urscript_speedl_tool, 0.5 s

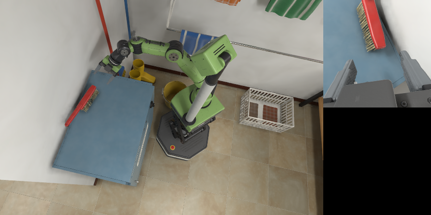R -271 1030 587, -59 74 -34, -78 -41 47, 78. Camera 2282, 6 93 37, 100 -6 0

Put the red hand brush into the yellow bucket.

speedl(in_tool([0.053, -0.012, 0.051, 0.02, 0.10, -0.16]), a=5)
rq_move(43)
